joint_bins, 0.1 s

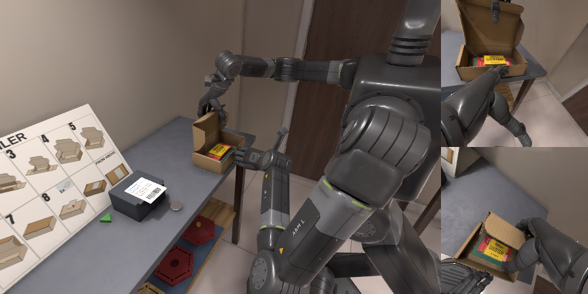R joints 81 25 -74 95 60 -95 68, 504 -64 951, -26 2 -96, 96 -5 -26, 82, tips 15 -2 124, 21 95 125, 4 95 125, -12 96 122, -28 96 106. L joints 18 24 -62 125 1 -56 90, 313 -90 830, -3 -74 -67, -100 4 0, 96, tips 15 36 106, 21 -129 107, 4 -130 108, -13 -131 104, -30 -123 85. Torso joints 284. Base. Camera 97 631 1364, 40 -74 -55, -88 -48 1

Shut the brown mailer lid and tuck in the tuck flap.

128 128 128 128 128 128 128 217 128 128 128 128 128 128 128 128 128 128 128 128 128 128 128 128 128 128 128 128 128 128 255 128 128 128 128 128 128 128 128 127 128 128 128 128 128 128 128 128 128 128
